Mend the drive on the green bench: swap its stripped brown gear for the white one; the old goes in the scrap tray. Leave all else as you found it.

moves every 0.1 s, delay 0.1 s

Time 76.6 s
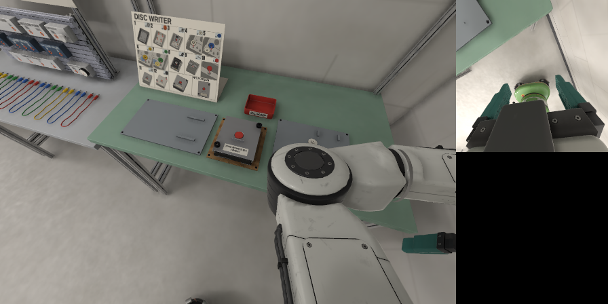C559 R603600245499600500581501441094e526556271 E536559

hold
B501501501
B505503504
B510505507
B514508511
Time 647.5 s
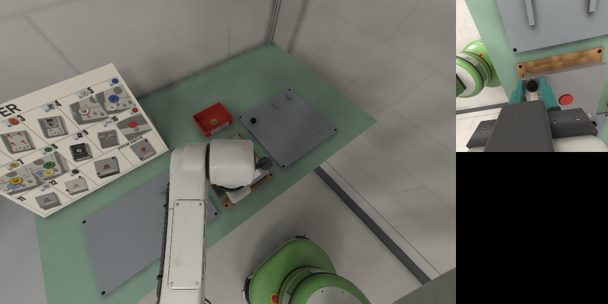C564 R499620278500600500446500584032e490574196 E466564

R500500500500500500496
hold
R500500500500500500496
hold
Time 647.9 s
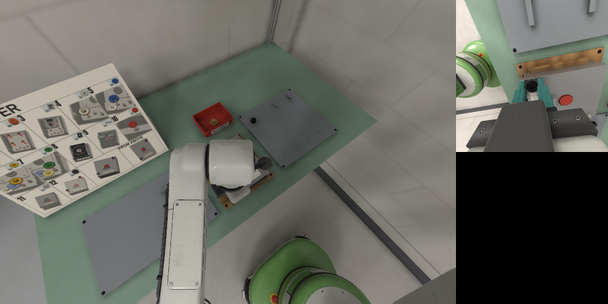C564 R499620278500600500446500584025e490574196 E466564

R500499500500500500496
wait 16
R500499500500503500500
R500499500500514500500
R500499500500526500500
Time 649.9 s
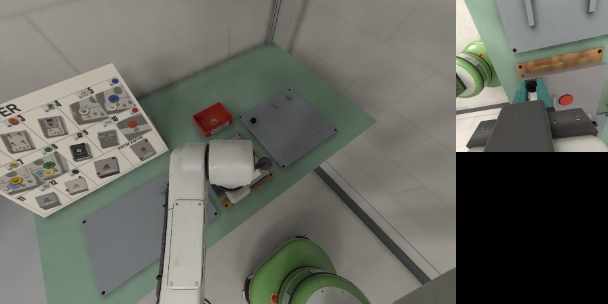C564 R499620278500600500447500585021e490573196 E466564

R501499500500531500500
R501499500500532500500
R501499500500532500500
R500499500500532500500
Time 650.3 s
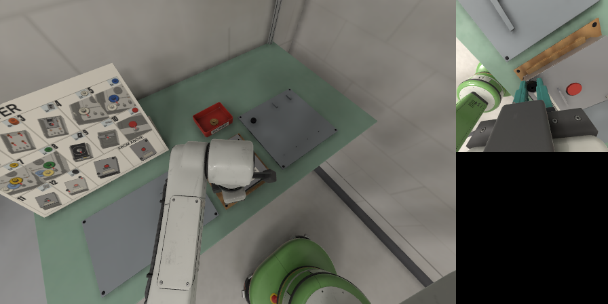C564 R499620278500600500485500599021e485567196 E466564

R500499500500532500500
R500499499500532500500
R500499499500529500500
R500499500500518500500
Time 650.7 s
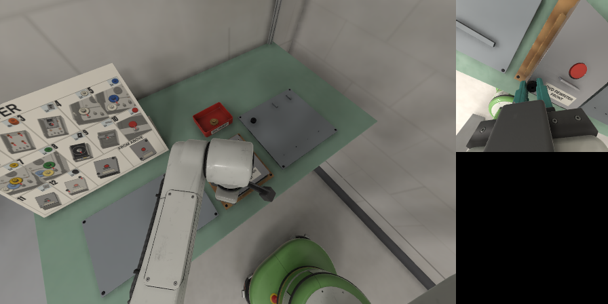C564 R499620278500600500531500595021e480559196 E466564

hold
hold
R500500500500500500515
R500500500500500500512
hold
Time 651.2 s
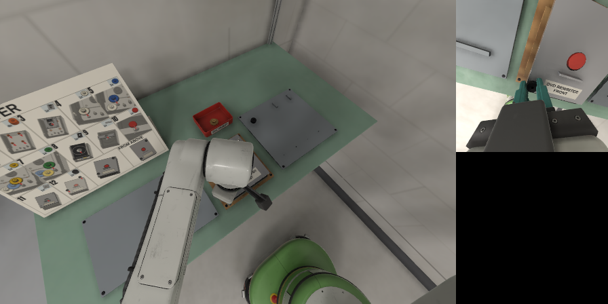C564 R499620278500600500545500589021e479557197 E466564

hold
hold
hold
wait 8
R500499500500497500500
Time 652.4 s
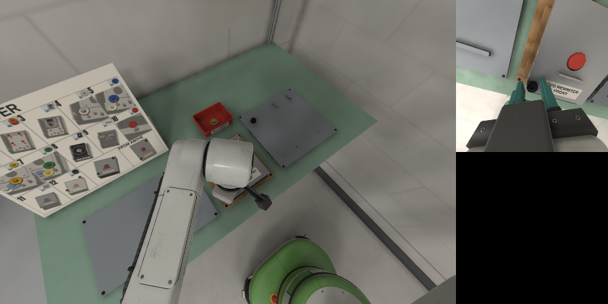C564 R499620278500600500545500589033e479557197 E466564

R500499500500486500500
R500500500500475500500
R501500500500469500500
R500500500500468500500
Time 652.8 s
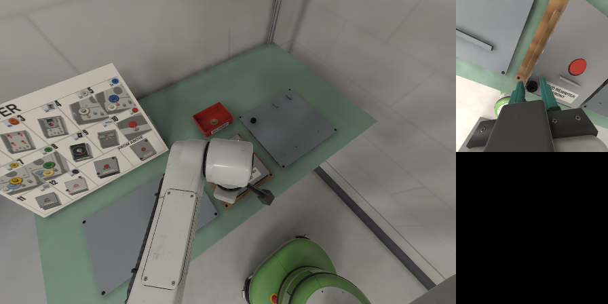C564 R499620278500600500528500596033e481560196 E466564

R500500500500468500500
R500500500500468500500
R501499500500468500500
R500500499500468500500
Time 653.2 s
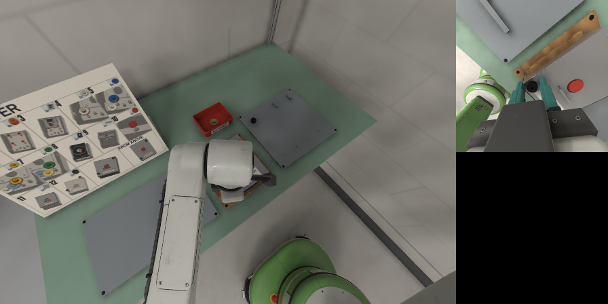C564 R499620278500600500482500598033e487569196 E466564

R500500500500471501500
R500500500500482501500
hold
hold
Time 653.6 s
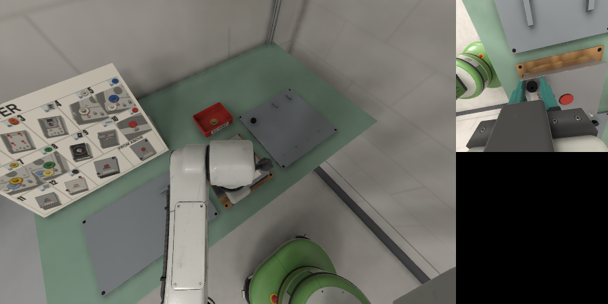C564 R499620278499600500446499584033e492576196 E466564

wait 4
R500499500500500500496
hold
hold
hold
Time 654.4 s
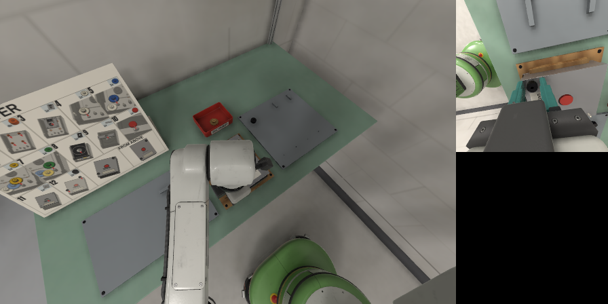C564 R499620278499600500446499584031e492576196 E466564

R501500500500500500496
hold
R500500500500500500496
hold
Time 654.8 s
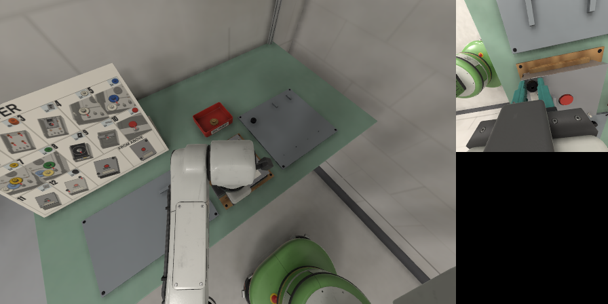C564 R499620278499600500446499584025e492576196 E466564

R500500500500500500496
hold
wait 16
R500500500500503500500
R500500500500514500500
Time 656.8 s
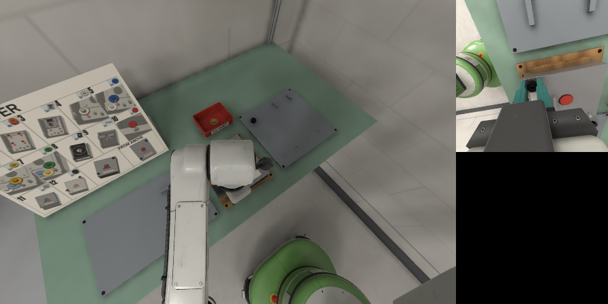C564 R499620278499600500446500584021e492576196 E466564

R500500500500525500500
R500500500500531500500
R500500500500532500500
R500500500500532500500
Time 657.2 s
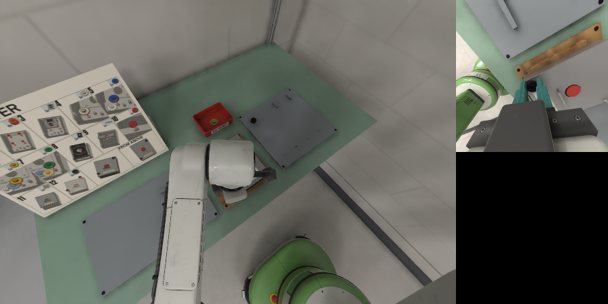C564 R499620278500600500479500598021e488571195 E466564

R500499500500532500500
R501499500500532500500
R501499500500532500500
R501499500500529500500
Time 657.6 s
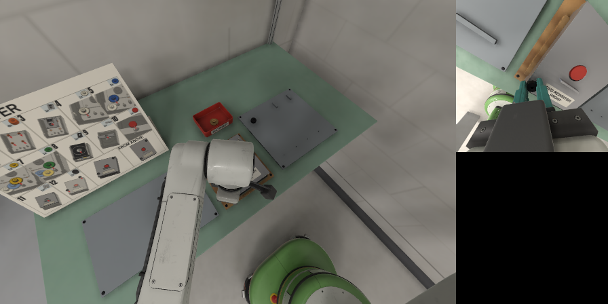C564 R500620278500600500525500597021e483563196 E466564

R500499500500518500500
R500499500500507500500
hold
hold
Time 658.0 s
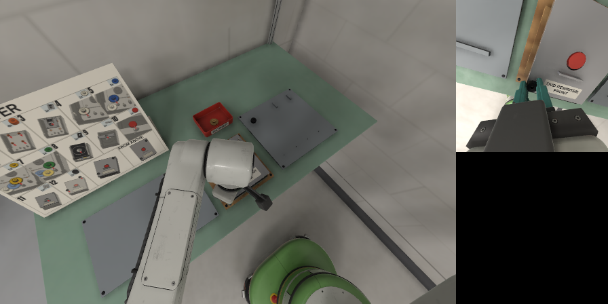C564 R500620278500600500546500589021e480559196 E466564

R500500500500500500514
R500500500500500500512
hold
hold
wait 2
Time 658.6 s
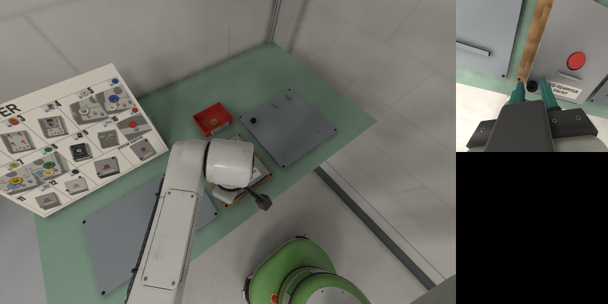C564 R500620278500600500546500589033e480559196 E466564

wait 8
R500499500500497500500
R500499500500486500500
R500500500500474500500
R501500500500469500500
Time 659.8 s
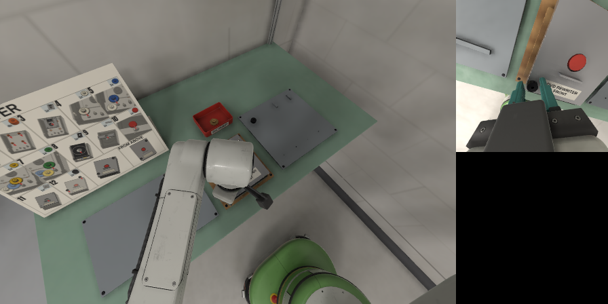C564 R499620278500600500538500592033e481560196 E466564

R501500500500468500500
R500500500500468500500
R500500500500468500500
R500499500500468500500
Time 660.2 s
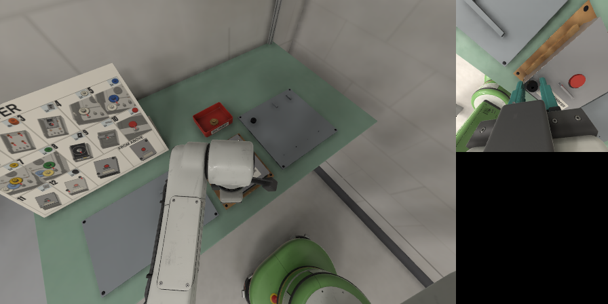C564 R499620278500600500494500600033e487569195 E466564

R501499500500468500500
R500500500500471500500
R500500501500482501500
hold
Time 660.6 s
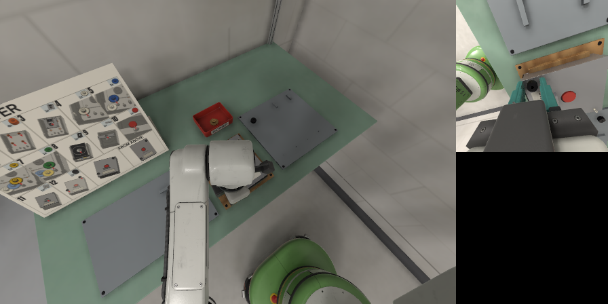C564 R499620278500600500451500587033e493577196 E466564

hold
R500500499
hold
hold
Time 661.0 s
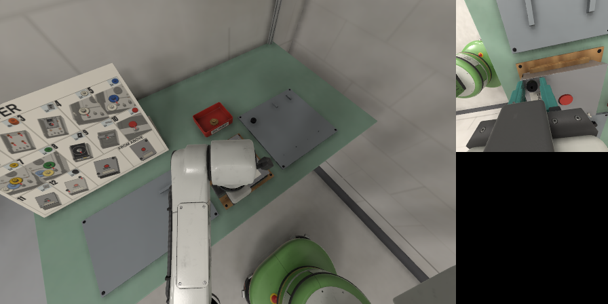C564 R499620278499600500446499584033e494578196 E466564

hold
R500500500500500500496
hold
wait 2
R500499500500500499496
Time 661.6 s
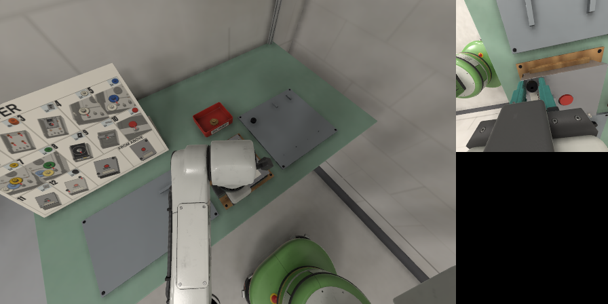C564 R499620278499600500446499584029e494578196 E466564

hold
R500500500500500500496
hold
R500500500500500500496
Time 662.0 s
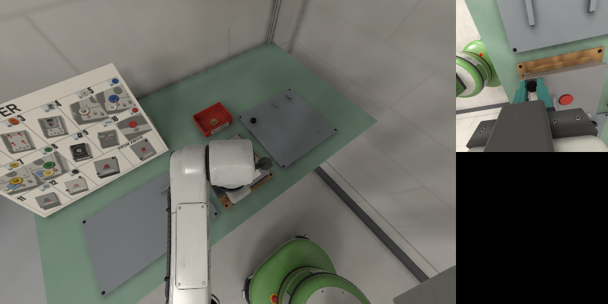C564 R499620278500600500446500584021e494578196 E466564

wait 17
R500500500500503500500
R500500500500514500500
R500500500500526500500
R500500500500531500500
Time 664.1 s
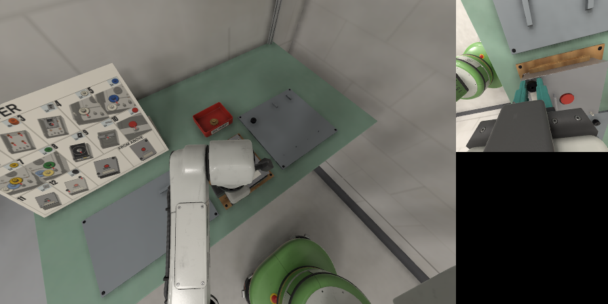C564 R499620278500600500453500588021e493577196 E466564

R501500500500532500500
R501500501500532500500
R501500501500533500500
R501500500500533500500
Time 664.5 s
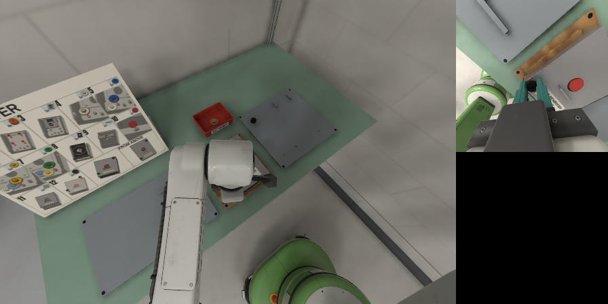C564 R499620278500600500496500600021e487569196 E466564

R501500500500532500500
R501500500500529500500
R501500500500518500500
hold
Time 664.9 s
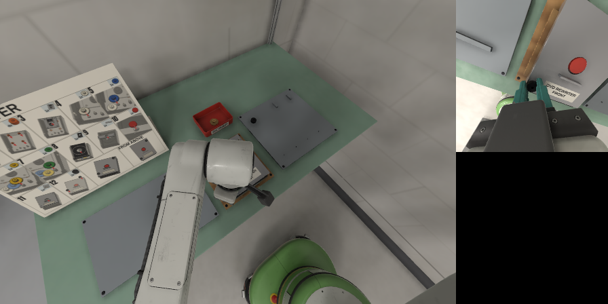C564 R500620278500600500541500591021e482562196 E466564

hold
R500500500500500500514
R500500500500500500512
hold
hold
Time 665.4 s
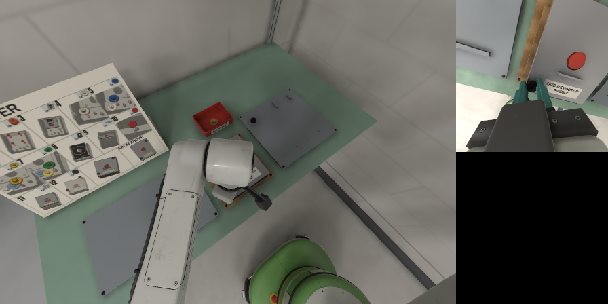C564 R500620278500600500546500589021e481561196 E466564

hold
hold
hold
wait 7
R500499500500497500500
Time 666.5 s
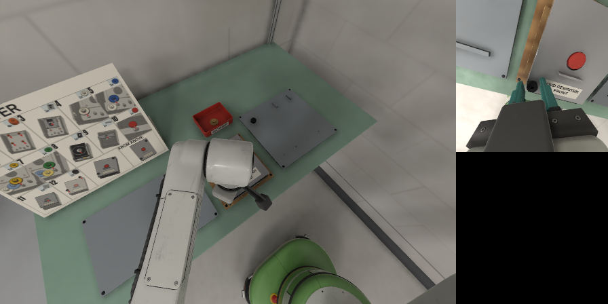C564 R500620278500600500546500589033e481561196 E466564

R500499500500486500500
R501500500500475500500
R501500500500469500500
R500500500500467500500
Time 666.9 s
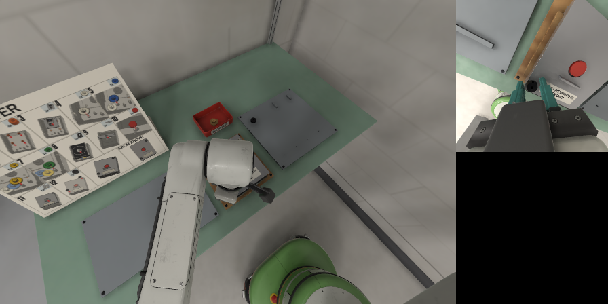C564 R500620278500600500523500597033e483564196 E466564

R500500500500468500500
R500500500500468500500
R500500500500468500500
R500499500500468500500
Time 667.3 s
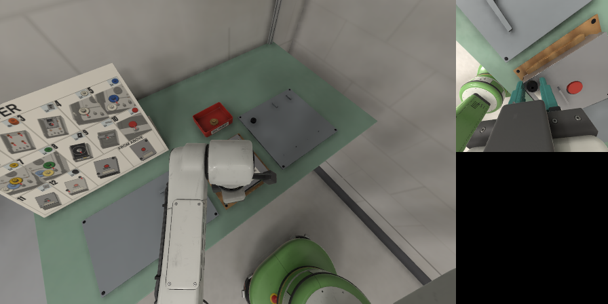C564 R499620278500600500477500597033e490573196 E466564

R500500500500471500500
R500500500500482500500
hold
hold
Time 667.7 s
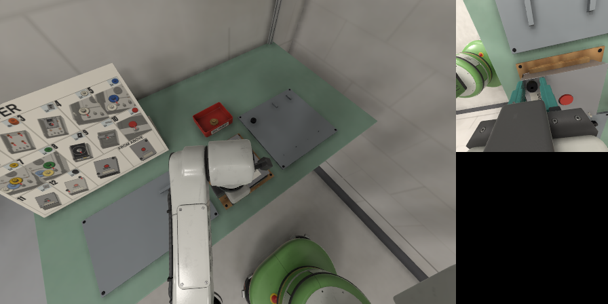C564 R499620278500600500446500584033e496580196 E466564

R501500500
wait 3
R500499500500500500496
hold
hold
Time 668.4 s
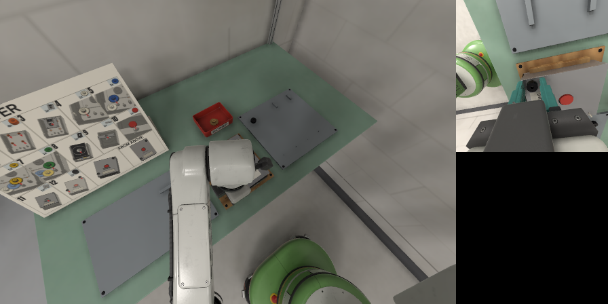C564 R499620278500600500446500584033e496580197 E466564

hold
R501500500500500500496
hold
R500500500500500500496
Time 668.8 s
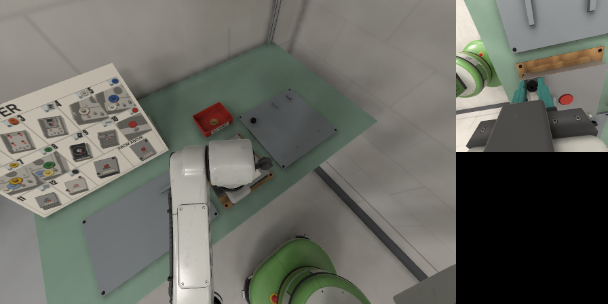C564 R499620278500600500446500584025e496580197 E466564

hold
R500500499500500501496
hold
hold
